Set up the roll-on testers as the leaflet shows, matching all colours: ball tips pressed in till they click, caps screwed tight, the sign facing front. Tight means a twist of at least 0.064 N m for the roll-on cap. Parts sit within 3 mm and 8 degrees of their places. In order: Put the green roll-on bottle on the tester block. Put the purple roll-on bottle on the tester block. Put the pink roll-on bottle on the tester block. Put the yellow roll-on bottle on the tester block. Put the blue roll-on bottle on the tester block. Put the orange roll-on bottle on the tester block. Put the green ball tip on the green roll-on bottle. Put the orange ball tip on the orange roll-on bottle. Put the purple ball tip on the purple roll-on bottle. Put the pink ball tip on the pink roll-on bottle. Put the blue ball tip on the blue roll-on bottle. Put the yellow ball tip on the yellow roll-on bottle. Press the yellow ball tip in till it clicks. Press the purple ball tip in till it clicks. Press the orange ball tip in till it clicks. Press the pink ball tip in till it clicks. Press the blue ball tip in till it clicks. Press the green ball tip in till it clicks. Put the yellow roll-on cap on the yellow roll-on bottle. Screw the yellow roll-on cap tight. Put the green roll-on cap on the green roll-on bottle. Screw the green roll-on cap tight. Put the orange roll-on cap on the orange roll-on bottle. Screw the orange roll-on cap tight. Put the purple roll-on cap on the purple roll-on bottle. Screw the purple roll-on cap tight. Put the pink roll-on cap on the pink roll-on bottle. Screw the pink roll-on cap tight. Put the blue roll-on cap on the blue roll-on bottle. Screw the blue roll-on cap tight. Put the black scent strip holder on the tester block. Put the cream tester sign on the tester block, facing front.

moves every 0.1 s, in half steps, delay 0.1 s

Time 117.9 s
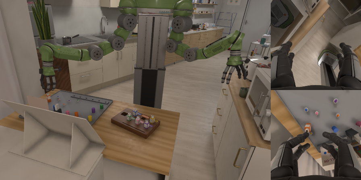C525 R358637531490599487574499433036t519474647i518526647m482526646r482474646e434585575 L661605518514598484409506459126t518574647i518426647m482426647r482574647e608582577

R467542511500502503500
R490530504
R501514501
R504504502
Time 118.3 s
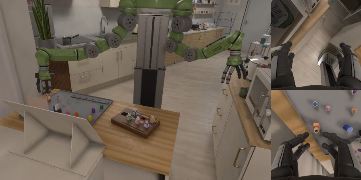C525 R351645533489599488574500432036t519474647i518526647m482526646r482474646e427581575 L661605518514598484409506458126t518574647i518426647m482426647r482574647e608582577

hold
R503498500
hold
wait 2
R506496500
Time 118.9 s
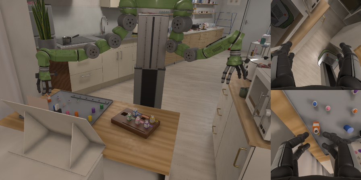C525 R351646533489599488574500432036t519474647i518526647m482526646r482474646e428582575 L661605518514598484409506458126t518574647i518426647m482426647r482574647e608582577

hold
hold
hold
R504506504e501518501
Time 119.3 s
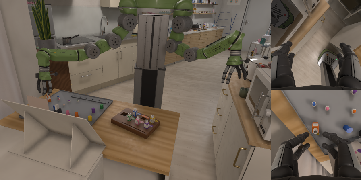C525 R352645532489599487574500432036t519474647i518526647m482526646r482474646e428582575 L661605518514598484409506458126t518574647i518426647m482426647r482574647e608582577

R505516506499502501500e504524502
R505526506
R503526503
R503528503
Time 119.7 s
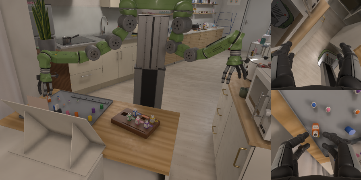C525 R352650533488598487573500432036t519474647i518526647m482526646r482474646e429585575 L661605518514598484409506458126t518574647i518426647m482426647r482574647e608583577

R501520501
R501510501
hold
hold
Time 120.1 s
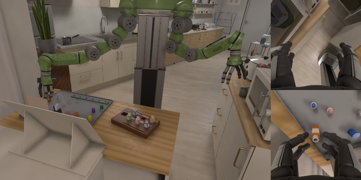C525 R352654533488598487573500432036t519474647i518526647m482526646r482474646e429586575 L661605518514598484409506458126t518574647i518426647m482426647r482574647e608583577

hold
Rt500506499i500495500m500496500r500505500
hold
Rt500505500i500495500m500496500r500505500
Rt500504500i500495500m500496500r500505500
Rt500504500i500495500m500496500r500505500
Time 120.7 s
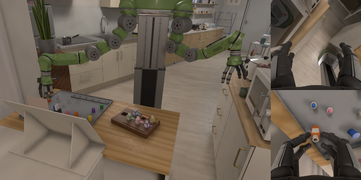C525 R352654533488598487573500432026t519479646i518521647m482522646r482479646e429586575 L661605518514598484409506458126t518574647i518426647m482426647r482574647e608583577

Rt500505500i500495500m500496500r500505500
Rt500504500i500495500m500496500r500505500
Rt500499500i500500499m500496500r500505500
Ri500500499m500496500r500505500
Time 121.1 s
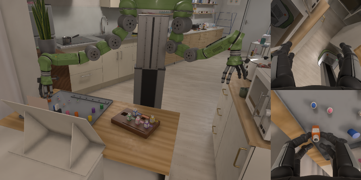C525 R352654533488598487573500432019t519483647i518518647m482517646r482485647e429586575 L661605519514598484409506458126t518574647i518426647m482426647r482574647e608583577

Rm500496500r500505500
Rm500496500
Ri500501500m500496500
R503496503t500504499i500495499m500496499r500505498
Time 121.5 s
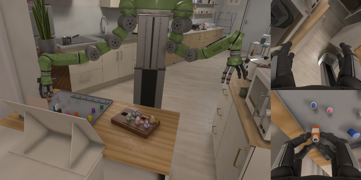C525 R352654533488598487573500432021t519481647i518519646m482513646r482490647e429586575 L661605518514598484409506458126t518574647i518426647m482426647r482574647e608583577

R503492503t500510497i500486496m500488495r500513494
R501488501t500516493i500478491m500481490r500520489
R501484501t500516493i500478490m500482490r500518490
R503478500t500516493i500478490m500483491r500517491
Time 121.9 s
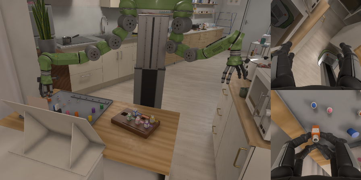C525 R352652533488598487573500432016t519484646i518516646m482507644r482496644e429586575 L661605519514598484409506458126t518574647i518426647m482426647r482574647e608583577

R504468502
R504466502
R504474502
R504482502
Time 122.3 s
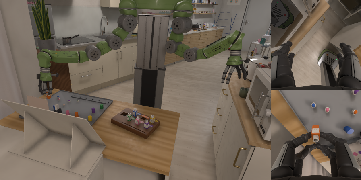C525 R353647533488598487573500432016t519484646i518516646m482507644r482496644e430586576 L661605518514598484409506458126t518574647i518426647m482426647r482574647e608583577

hold
hold
hold
R501484501
R503468500500498500500
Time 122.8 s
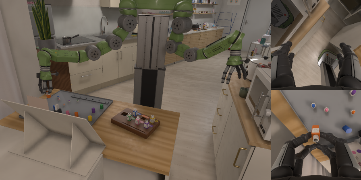C525 R353645533488598487573500432016t519484646i518516646m482507644r482496644e430585576 L661605518514598484409506458126t518574647i518426647m482426647r482574647e608583577

R514446498500496500500
R533434492501492499500
R563442481504482499500
R595462469504472499500
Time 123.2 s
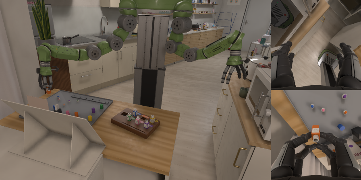C525 R356635532488598487575500434016t519484646i518516646m482507644r482496644e431585575 L661605519514598484409506458126t518574647i518426647m482426647r482574647e608583577

R617482463503466497500
R626494461504464496500
R626498461504464496500
R626500461504464496500
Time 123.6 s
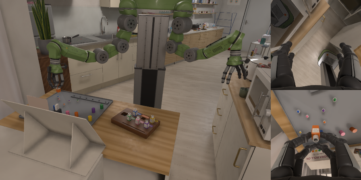C525 R379630524492599487588501453016t519484646i518516646m482507644r482496644e445591574 L661605518514598485409506458126t518574647i518426647m482426647r482574647e608583577

R628500461504462496500
R627500462503462497500
R627500462502462496500
R627500462502462496500
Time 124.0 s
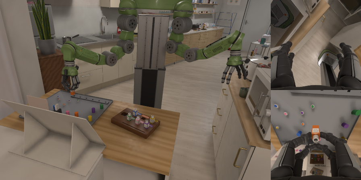C525 R407630515496599488598502479016t519484646i518516646m482507644r482496644e460595575 L661605518514598485409506458126t518574647i518426647m482426647r482574647e608583577

R628500464502464496500
R628502464502464496500
R627500462502462496500
R628500464500462494500e540494497 Le501502499
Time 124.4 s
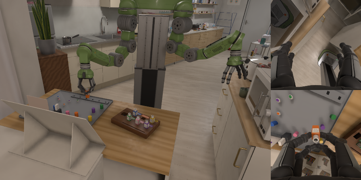C525 R434630507500599489600501507016t519484646i518516646m482507644r482496644e471597575 L661605518514598485409506458126t518574647i518426647m482426647r482574647e608583577

R627500465499462496500
R625500466499462496500
R627500465497462497500
R627498465497464497500
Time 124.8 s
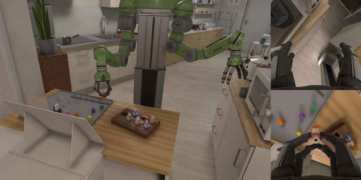C525 R462630499505599490594499534016t519484646i518516646m482507644r482496644e479596574 L661605518514598485409506458126t518574647i518426647m482426647r482574647e608583577

R625498466496464496500
R628498467496462496500
R628498467496462496500
R627500468496462496500
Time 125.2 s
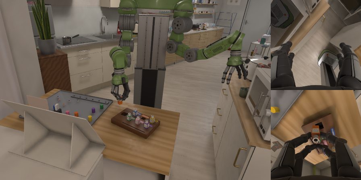C525 R490630491509599490581498559016t519484646i518516646m482507644r482496644e487596569 L661605518514598485409506458126t518574647i518426647m482426647r482574647e608583577

R622506469496464496500
R615514470495466494500
R585538478495474497500
R552560489496484498500
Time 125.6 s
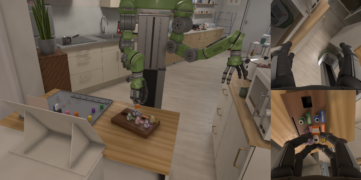C525 R517632483514599491562498579016t519484646i518516646m482507644r482496644e496595561 L661605518514598485409506458126t518574647i518426647m482426647r482574647e608583577

R523556496
R504538502497498497500
R497518503
hold
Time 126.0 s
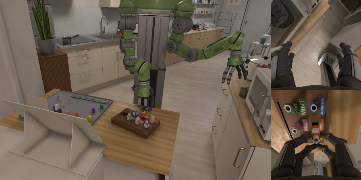C525 R524643481516598491556499583016t519484646i518516646m482507644r482496644e498598561 L661605518514598484409506458126t518574647i518426647m482426647r482574647e608583577

hold
hold
hold
hold
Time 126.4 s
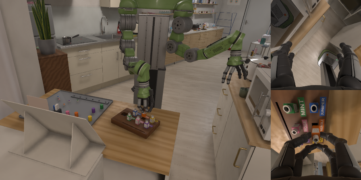C525 R524644481516598491556499583016t519484646i518516646m482507644r482496644e498598561 L662605518514598485409506458126t518574647i518426647m482426647r482574647e608583577

R496498504
R493498504
hold
hold
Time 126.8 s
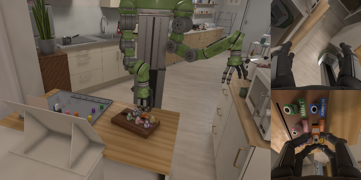C525 R524644482516598491556499583016t519484646i518516646m482507644r482496644e498599562 L661605518514598484409506458126t518574647i518426647m482426647r482574647e608583577

hold
R499506501
R500514500
R497520500
R499520501499500499500
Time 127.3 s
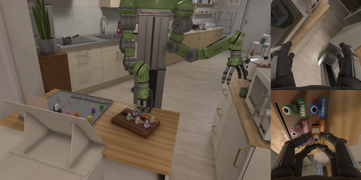C525 R524645481516598491556499583016t519484646i518516646m482507644r482496644e498599561 L661605518514598484409506458126t518574647i518426647m482426647r482574647e608583577

R497522503
R497522503
R499520501
R499514501
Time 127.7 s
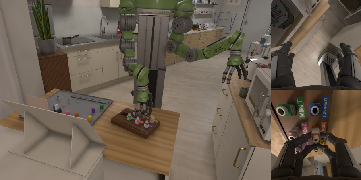C525 R524650481517598490556499583016t519484646i518516646m482507644r482496644e497601562 L661605518514598484409506458126t518574647i518426647m482426647r482574647e608583577

R498508504
hold
hold
R499500501t500508497i500488495m500491496r500509496
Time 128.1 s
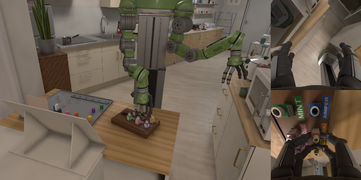C525 R524652481517598490556499583016t519484646i518516646m482507644r482496644e497601563 L661605518514598484409506458126t518574647i518426647m482426647r482574647e608583577

Rt500501500i500499500m500499500r500501500
Rt500499500i500501500m500501500r500499500
Rt500498500i500501500m500501500r500499500
Rt500498500i500501500m500502500r500498500
Rt500497500i500502500m500502500r500498500
Rt500495500i500505500m500509501r500489501
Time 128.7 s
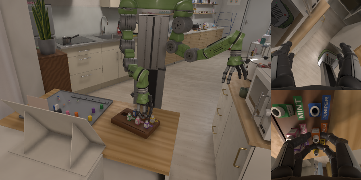C525 R524653481517598490556499583021t519481646i518519646m482510645r482494644e497601562 L661605518514598485409506458126t518574647i518426647m482426647r482574647e608583577

Rt500496500m500510501r500487501
Rt500499500i500502500m500509501r500488501
Rm500506501r500492501
R497492503r500496501
